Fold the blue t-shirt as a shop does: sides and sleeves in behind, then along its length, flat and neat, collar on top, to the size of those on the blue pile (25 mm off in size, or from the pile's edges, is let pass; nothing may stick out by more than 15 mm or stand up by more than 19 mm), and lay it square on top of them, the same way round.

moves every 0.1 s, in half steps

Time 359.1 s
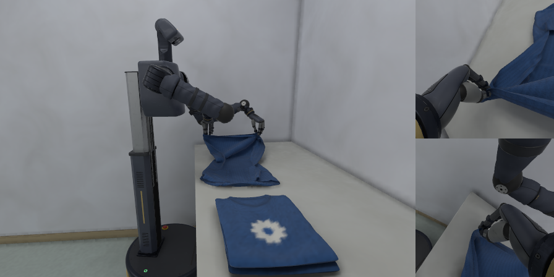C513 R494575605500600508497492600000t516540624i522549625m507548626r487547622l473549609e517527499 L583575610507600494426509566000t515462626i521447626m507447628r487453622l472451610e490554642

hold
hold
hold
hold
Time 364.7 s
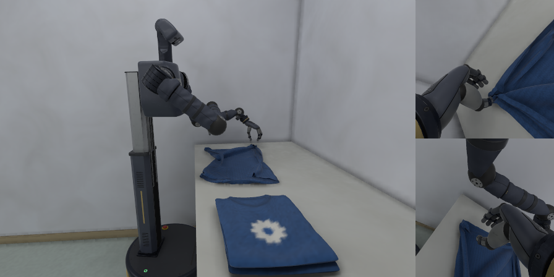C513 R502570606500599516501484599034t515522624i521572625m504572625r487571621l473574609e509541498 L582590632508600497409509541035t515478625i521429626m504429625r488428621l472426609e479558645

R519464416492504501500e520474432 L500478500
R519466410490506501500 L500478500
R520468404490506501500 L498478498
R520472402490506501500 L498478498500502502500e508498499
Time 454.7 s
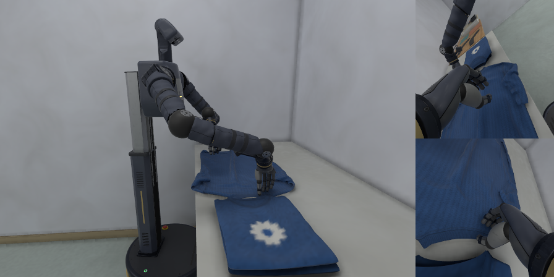C513 R553605461495599487535514593030t515524624i520569625m504569625r488570621l473572609e478528429 L504577512504599484480517596019t515469624i521435626m504437625r487434622l472435609e507551622

R518502502 L554506546502478500500t500498499i500503499m500501500
R518502502i501502501 L558506549502476502500t501486495i500508497m500505498
R518502502 L558506549502478502500t500497499i500503499m500501499
R520502500 L556506546502478500500t501490497i500507499m500503499
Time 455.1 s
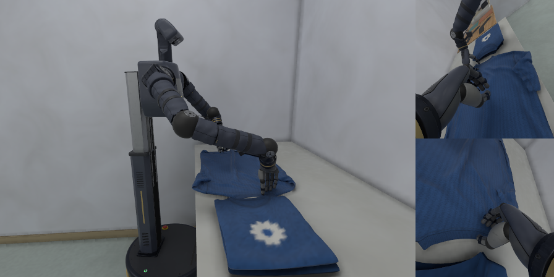C513 R557605461495599487535514593030t515524624i521569626m504569625r488570621l473572609e481528431 L516578523505599486464515592005t516461622i521442624m504440624r487439622l472436609e505549631

R518502501 L551506540502480500500t502484494i500510497m500504499
R514504501 L543504535502484500500t502481492i500511496m500505498
R510504501 L530502524502488500500t499511504i500494502m500497502
L513502511t499514505
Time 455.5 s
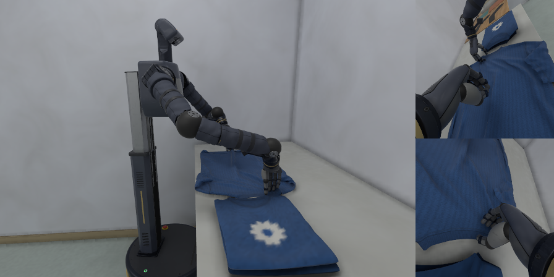C513 R560605462495599487535514593030t515524624i521569626m504569626r488570621l473572609e484529433 L524579530507599487454514587000t516453619i521445624m504444623r487439622l472436609e504548636

hold
R500502498i500503500
L500500498i500499500
Rm501501500
R500500500t500504500i500497500m500496500r500497500l500496500 L504500502
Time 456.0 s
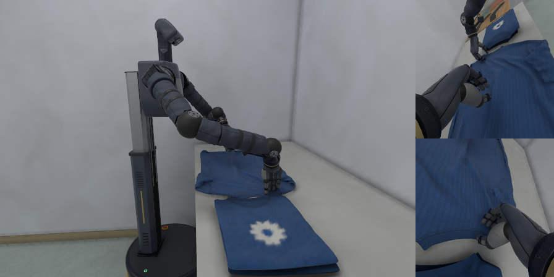C513 R560605462495599487535514593031t515524624i521570625m504570625r488570621l473572609e484529433 L525579530507599488452514587013t515467624i521439625m504439625r487439622l472436609e504548637

R500478500t500505500i500496500m500495500r500496500l500495500 L517504509500494500500
R500454500t500505500i500495500m500495500r500496500l500495500 L532508517500488502500
R502442500t500504500i500495500m500494500r500496500l500495500 L542510527502484502500
R498444500502498500500t500504500i500495500m500496500r500496500 L551510532502482502500
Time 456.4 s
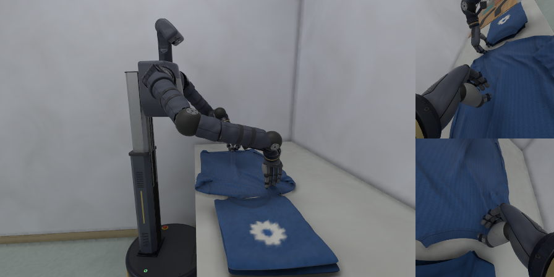C513 R560599462495599487535514593021t515529624i521565625m504564626r488566621l473566609e483526430 L530580533507599489447513584013t515467624i521439625m504439626r487439622l472436609e503548638

R493452507504490500500t500503499i500498499m500499499r500493500l500495500 L559514537502480502500
R485462515506484500500t501514496i499493498m500496498r500497500l500499500 L565516539502478504500
R470472531508480499500t500503499i500498499m500498499e489486487 L570516540502476504500
R455476542510480499500t501510497i500494499m500496499 L572516542504474502500
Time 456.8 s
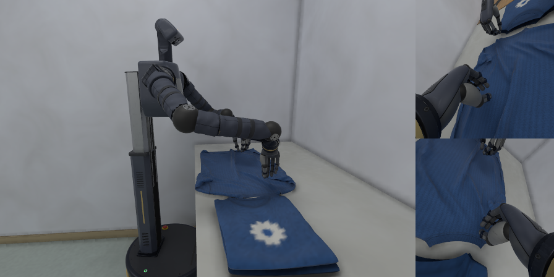C513 R557588465497599490525510596005t516539622i521558624m504559624r488561621l473563609e481523428 L545584542506599492433510573013t515467624i521439625m504439626r487439622l472436609e503546641

R444478555510480499500t502515494i500491497m500495498 L568516543504474502500e508492503
R433482566508480499500m500496499 L565514539502476502500e510492501
R430488572508482499500t499488504i500506502m500504502 L561514537502478502500
R430494572508484499500 L555514534504480502500
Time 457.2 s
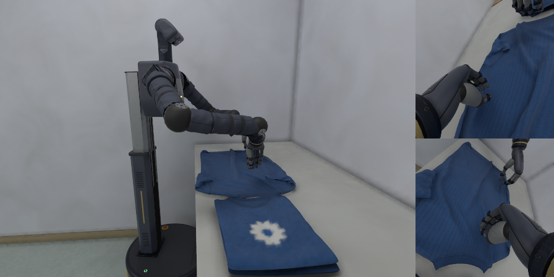C513 R544585479500600496511504599000t516544621i521556624m504556624r488561621l473563609e475522424 L559587551505600495421507560013t515467624i521439625m504439626r487439622l472436609e505544642

R435496564506486500500 L548510528504482502500
R446498555506488500500t499496501 L538508521502486500500
R469500533 L521504512500492500500
R489500511 L506502505
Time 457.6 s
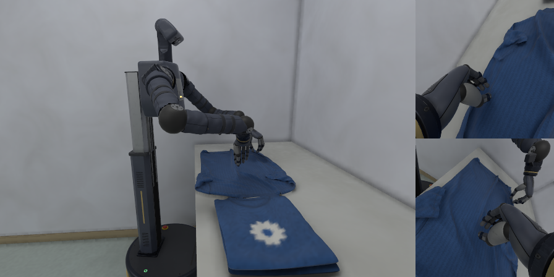C513 R533584491501600500503500600013t515533624i521561625m504560625r488561621l473563609e471522423 L567589555505600497415505552013t515467624i521439625m504439626r487439622l472436609e506544640

hold
hold
hold
hold
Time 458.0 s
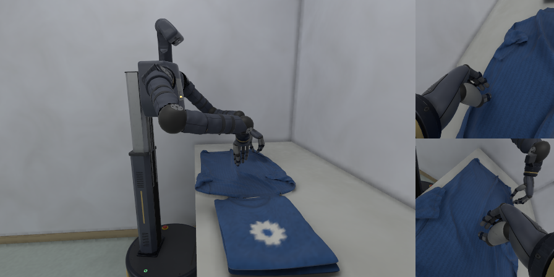C513 R533584491500600500503500600013t515533624i521561625m504560625r488561621l473563609e471522423 L568589555505600497415505552013t515467624i521439625m504439626r487439622l472436609e506544641

L500500500e491510493
Le474534480
L500500498e459552467
Le454556458
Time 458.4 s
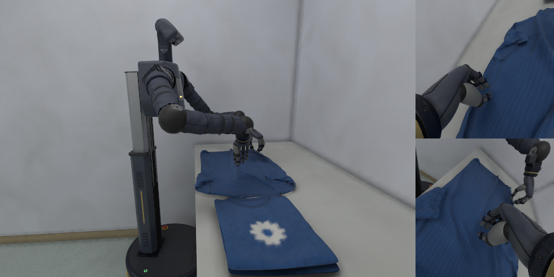C513 R533584491500600500503500600013t515533624i521561625m504560625r488561621l473563609e471523423 L568589555505600497415505552013t515467624i521439625m504439626r487439622l472436609e501550637

Le452552452
Le452548448
Le453544442
Le453542436
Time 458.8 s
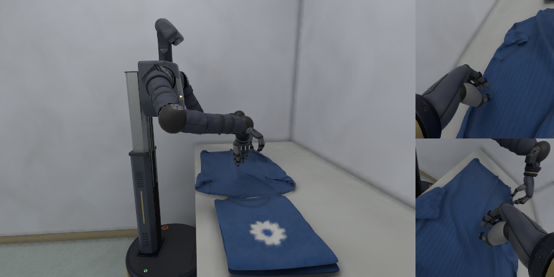C513 R533584491500600500503500600013t515533624i521561625m504560625r488561621l473563609e471522423 L568589555504600497415505552013t515467624i521439625m504439626r487439622l472436609e491561626

Le454536430
Le456530423
Le459522423
Le474512448
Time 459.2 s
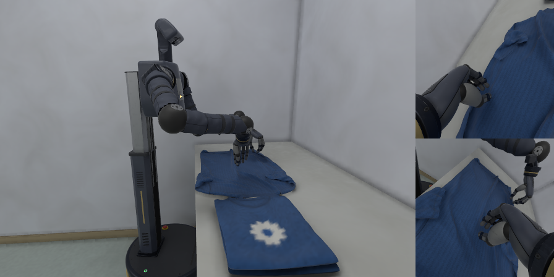C513 R533584491500600500503500600013t515533624i521561625m504560625r488561621l473563609e471522423 L568589555504600497415505552013t515467624i521439625m504439626r487439622l472436609e481567610

hold
L500500502
hold
hold
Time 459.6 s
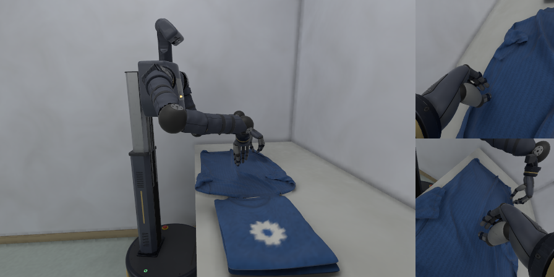C513 R533584491500600500503500600013t515533624i521561625m504560625r488561621l473563609e471522423 L568589555505600497415505552013t515467624i521439625m504439626r487439622l472436609e480568607

R488500519500498500500 L508500497
R475500540500494500500 L518502495500498500500e520494504
R468500553500492500500 L523502492e529490508
R467500559500492500500 L526504494500496500500e531488507
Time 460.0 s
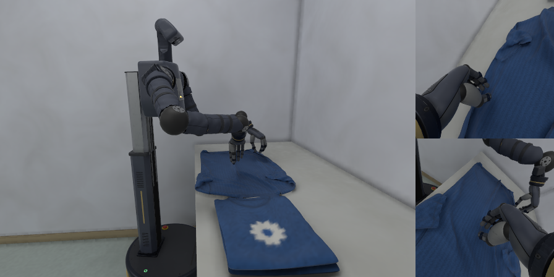C513 R528584499500600500499500600013t515533624i521561625m504560625r488561621l473563609e472524424 L571589554504600498414505551013t515467624i521439625m504439626r487439622l472436609e484567608

R461504565500492502500 L528506494502496502500e533486509
R459506568502492502500 L527508492502496502500e537484513
R460506570502490500500 L527510490500496500500e535482515
R460508570502488500500 L527514492500496500500e533482513
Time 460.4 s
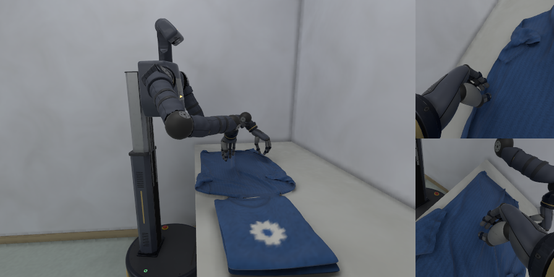C513 R519586514500600501492499600013t515533624i521561625m504560625r488561621l473563609e475528428 L577592552504600499413504548013t515467624i521439625m504439626r487439622l472436609e491563610

R462510569502488500500 L526516494500496502500e529484508
R461512567500490500500 L522516494500496502500e524488502
R465514563500490500500 L518516497500496502500e518490501
R469514559502488500500 L514518497500496500500e514492503
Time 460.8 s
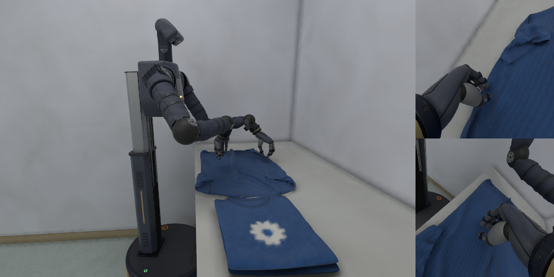C513 R511588528500600501483499599013t515533624i521561625m504560625r488561621l473563609e480535435 L582595551502600499411502546013t515467624i521439625m504439626r487439622l472436609e497560611

R472516552502488500500 L510520499500496500500e510492505
R476520548500490500500 L506522501e509494507
R479528542500494500500 L506524501e507494507
R483534538 L504524500e507496507
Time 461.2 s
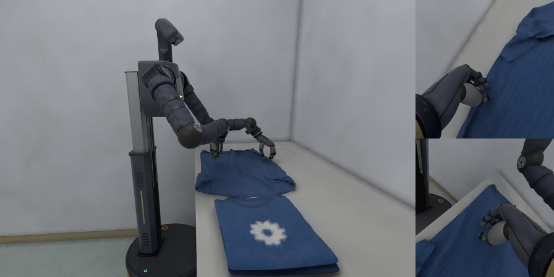C513 R506594538500600501477499597013t515533624i521561625m504560625r488561621l473563609e483541442 L584600551502600499410502544013t515467624i521439625m504439626r487439622l472436609e499559612

R486544529502498500500 L502524500
R490550525 L500524500
R492550519500500500500 L500522500
R493542517 L500518500
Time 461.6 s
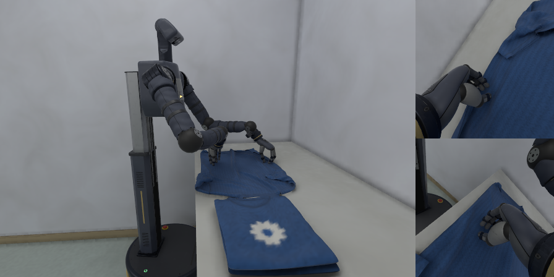C513 R504604543499600502477498597013t515533624i521561625m504560625r488561621l473563609e482546448 L584605551502600499410502544013t515467624i521439625m504439626r487439622l472436609e499559613

R497524508 L500510500
R498508502 L500504500
hold
hold
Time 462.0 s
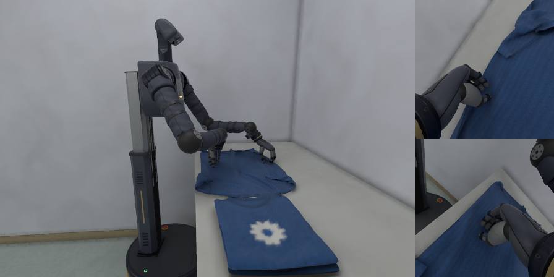C513 R504606544500600502477498597013t515533624i521561625m504560625r488561621l473563609e482548449 L584606551502600499410502544013t515467624i521439625m504439625r487439622l472436609e499559612

L508504501
Rt501500500m500501500 L514502501
L520502502
L524502502
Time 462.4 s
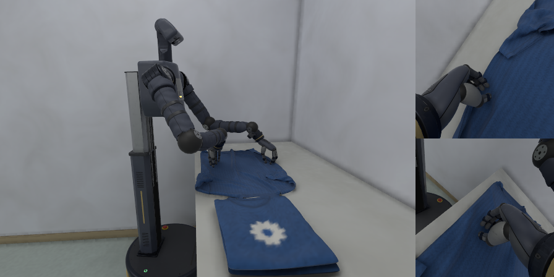C513 R504606544500600502477498597013t515533624i521561625m504561625r488561621l473563609e482548449 L587606551502600499410502545013t515467624i521439625m504439625r487439622l472436609e500558611

L528502502
Rm499501500 L528502504
Rt501499501 L528502504
L526502502
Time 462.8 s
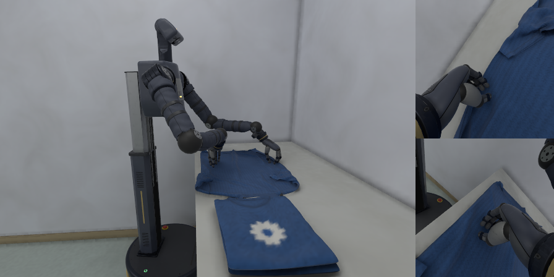C513 R504606544500600502477498597013t515533624i521561625m503561625r488561621l473563609e482548449 L593606552502600499410502545013t515468624i521439625m504439625r487439622l472436609e505555609

Rm500500501 L522502502
Rm501499500 L518502502t500499500
hold
L504502500
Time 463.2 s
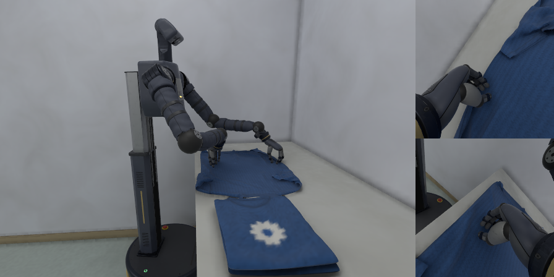C513 R504606544500600502477498597013t515533625i521561625m504561625r488561621l473563609e482548449 L596606552502600499410502545013t515467625i521439625m504439625r487439622l472436609e507553608

Rt501499500 Lm501499500
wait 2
R500494500 L500492502i501499501m500499500
R500478502 L496474504500498500500
R500464506 L493460509500496500500m499500500
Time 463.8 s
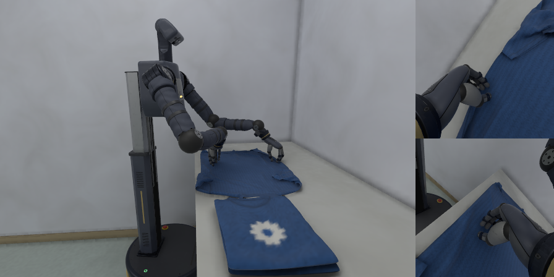C513 R504603545499600502477498597013t516532625i521561625m504561625r488561621l473563609e482547449 L595602553502600499410502544014t515467625i522438626m505438625r487439622l472436609e507553609

R499458510 L489454511500496500500i499501499
R499464514t499500500 L485462517500492500500
R499474518500498500500 L484476523500488500500m500501500e490506527
R500482528500496500500 L481488532500486500500t500501500e487506533
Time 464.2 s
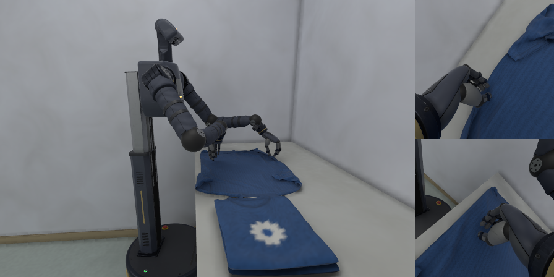C513 R504596548500600502476498597013t515532625i521561625m504561625r488561621l473563609e485546450 L592595557502600500407502537013t515467625i521439625m504439625r487439622l472436609e505554613

R501486536500496500500 L477490540500484500500e479510534
R500490544500496500500 L472492548500484502500
R498492550500494500500 L468492555500484502500
R501492556500494500500 L469492561500484500500
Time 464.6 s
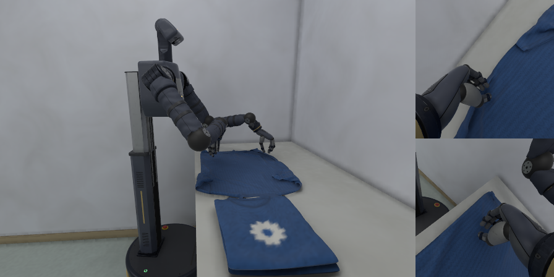C513 R504594556499600502473498596013t515532625i521561625m504561625r488561621l473563609e490548458 L587594566502600500404502527013t515468625i521439625m504439625r487439622l472436609e499557621

R501494560500496500500 L469496565500484500500
R501496560500496500500 L469498567500486500500
R501496560500496500500 L469498565500488500500
R501498556 L471498561500488502500
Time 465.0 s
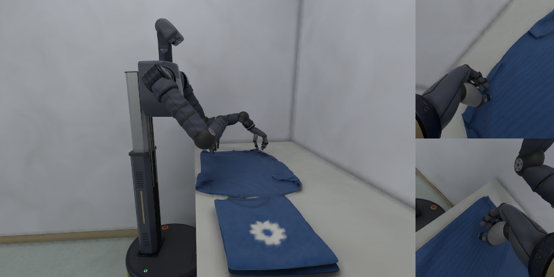C513 R505593571499600501469498595013t515532625i521561625m504561625r488561621l473563609e495550470 L580593582502600500401503515013t515468625i521439625m504439625r487439622l472436609e491559631

R500498548500498500500 L474500554500490502500
R501500532 L483500536502494500500
R501500514 L493500515
hold
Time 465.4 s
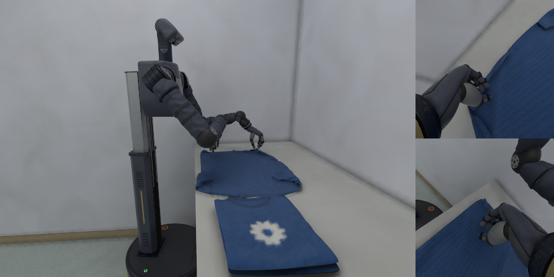C513 R505593577499600501469499595013t515532625i521561625m504561625r488561621l473563609e497551478 L577593589502600500401502511013t515468625i521439625m504439625r487439622l472436609e486559636

hold
hold
hold
Le495508486
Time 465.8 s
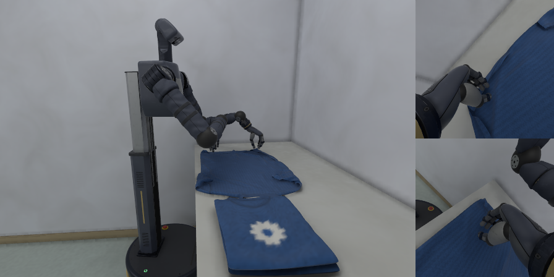C513 R505593577499600501469498595013t515532625i521561625m504561625r488561621l473563609e497551477 L577593588502600501401502512013t515468625i521439625m504439625r487439622l472436609e486559636

Le485522461
Le477530442
Le476530434
L500500500e478526430
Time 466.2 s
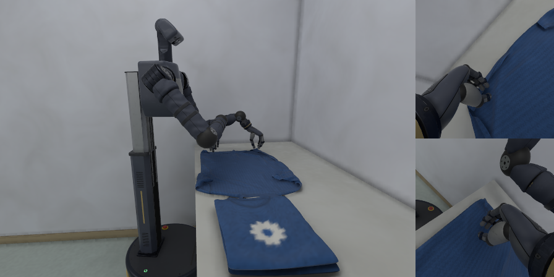C513 R505593577499600501469498595013t515532625i521561625m504561625r488561621l473563609e497551477 L577593588502600500401502512013t515468625i521439625m504439625r487439622l472436609e482565625

Le480520427
Le485514437
hold
hold
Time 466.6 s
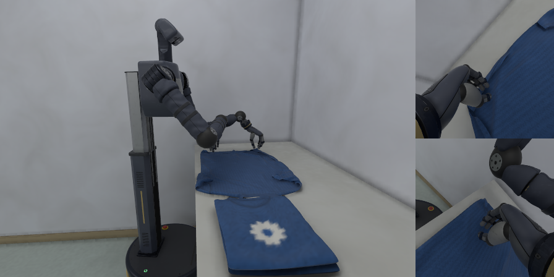C513 R505593576499600501469498595013t515532625i521561625m504561625r488561621l473563609e497551477 L577593588502600501401502512013t515468625i521439625m504439625r487439622l472436609e478568614

hold
R512500497 L489500511500498500500e492500519
R525500490 L478500522498496500500e483500540
R533500487 L468500531498494500500e473502538
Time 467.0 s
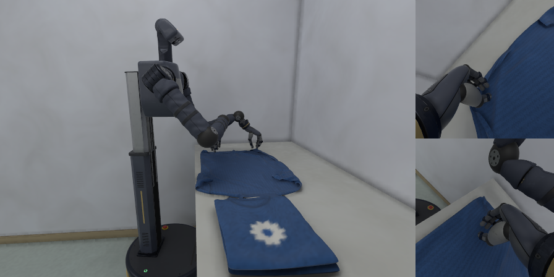C513 R508593575499600501469498595013t515532625i521561625m504561625r488561621l473563609e498550477 L574593591502600500400502510013t515468625i521439625m504439625r487439622l472436609e477568618

R537502487 L465500533500494500500
R541502485 L461502533500494500500
R541502485 L459502536500494500500
R543504484e514484495 L455502538500492502500
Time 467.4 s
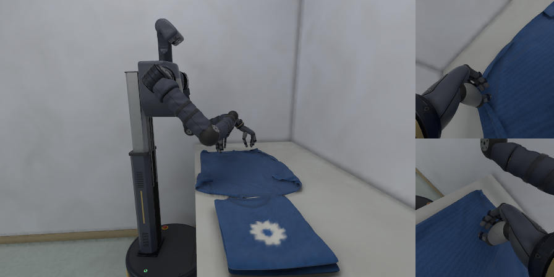C513 R516593572499600501469498595013t515532625i521561625m504561625r488561621l473563609e500548476 L566593598502600500400502506013t515468625i521439625m504439625r487439622l472436609e468569623

R543506486 L451504538500492502500
R543508488 L447506539500492500500
R539508489 L447506535500492500500
R537508491 L447506533500492500500
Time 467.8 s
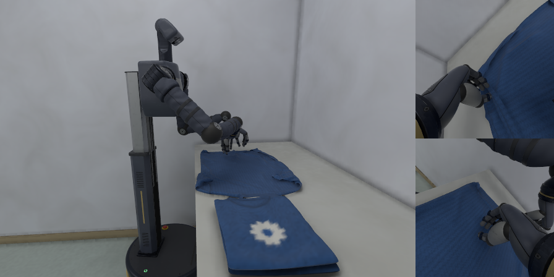C513 R525595570499600501469498595013t515532625i521561625m504561625r488561621l473563609e502545476 L555594606502600500400502499013t515468625i521439625m504439625r487439622l472436609e456569627

R534510493 L446506531500492500500
R532512495 L446508527500492502500
R528512496 L446512523500494502500
R524516498 L445518519
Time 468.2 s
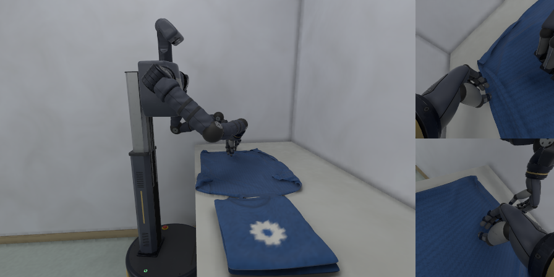C513 R533598568499600501469498595013t515532625i521561625m504561625r488561621l473563609e503545478 L542596613502600500400502494013t515468625i521439625m504439625r487439622l472436609e443567630

R518520501 L447526516
R514526503 L463530511
R512528501 L478532506
R510528499 L492534503
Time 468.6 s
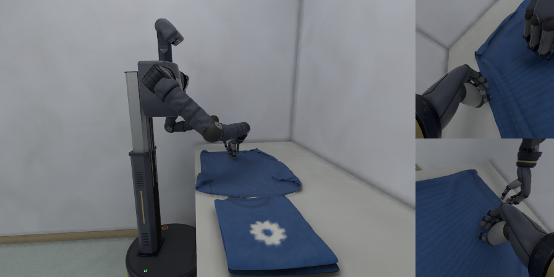C513 R536603569499600501469498595013t515532625i521561625m504561625r488561621l473563609e503545481 L535603615502600500400501494013t515468625i521439625m504439625r487439622l472436609e433565631

R508526499 L498532500
R504516500 L500518500
L500506500
hold
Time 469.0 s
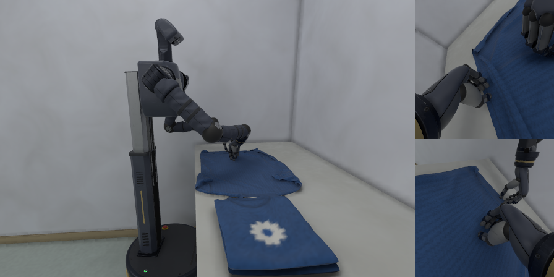C513 R536606569499600501469498595013t515533624i521561625m504561625r488561621l473563609e503546482 L535606615502600500400502494013t515467624i521439625m504439625r487439622l472436609e432565630

hold
L500502506
L499502512
L499502518m500499500
L500502520
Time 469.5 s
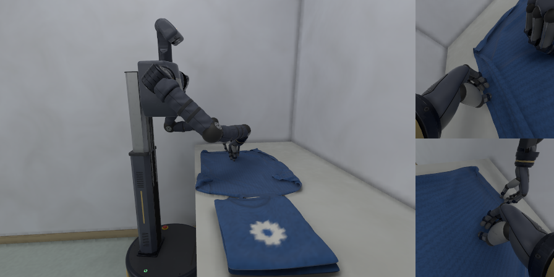C513 R536606569499600501469498595013t515533624i521561625m504561625r488561621l473563609e503546482 L535606617502600500400501494013t515467624i521439625m504439625r487439622l472436609e432564632

L498502522
L498502524t499500500
L498502524
L500502522
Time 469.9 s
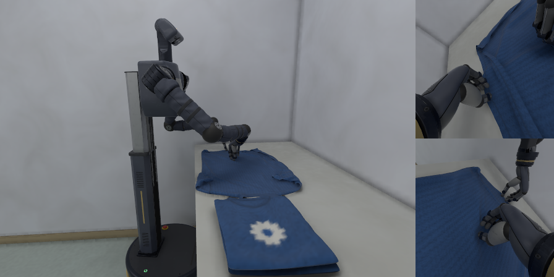C513 R536606569499600501469498595013t515533624i521561625m504561625r488561621l473563609e503546482 L534606621502600500400502494013t516467624i521439625m504439625r487439622l472436609e431563635

L500502520t498500500
Rt500499500i500499500 L499502518
hold
Lt497501500
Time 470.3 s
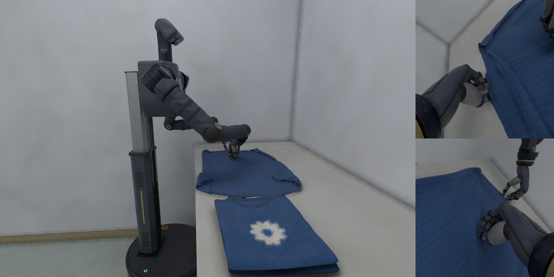C513 R536606569499600502469498595012t515534624i521561625m504561625r488561621l473563609e503546482 L534606625501600500400501494012t517466624i521439625m504439625r487439622l472436609e431562637

hold
Rt500498500 Lt496501500
hold
L500490498t496502500
L501478494t496502500
Rt501498501 L501472488t499501500
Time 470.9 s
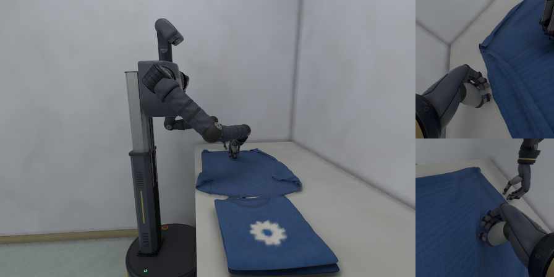C513 R536606569499600502469498595012t515533624i521560625m504560625r488561621l473563609e503546482 L534604624501600500400501494014t513468624i521439625m504439625r487439622l472436609e431562637

L502474482t502500500
L502486474
L501494466
L496500456
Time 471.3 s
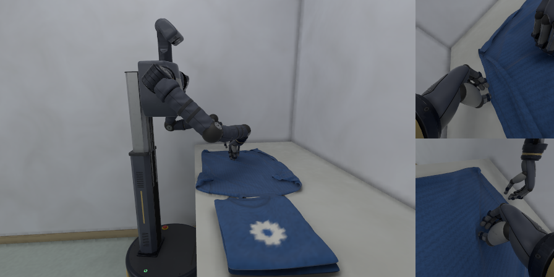C513 R536606569499600501469498595012t515533624i521560625m504560625r488561621l473563609e503546482 L534600620501600500400501494014t514468624i521439625m504439625r487439622l472436609e432563635

L496500448
Rt500497501 L495498444
Ri500501500 L497498444
L498500450
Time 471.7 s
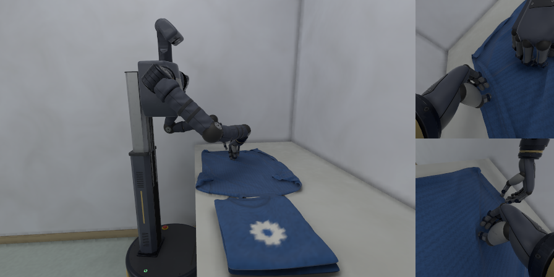C513 R536606569499600501469498595012t515533624i521560625m504560625r488561621l473563609e503546482 L533600607502600500400502494014t515468624i521439625m504439625r487439622l472436609e432566627

L499502458e507506489
L501510468e509500511
L502520478e507500507
Rt501497501 L501526482e500502494
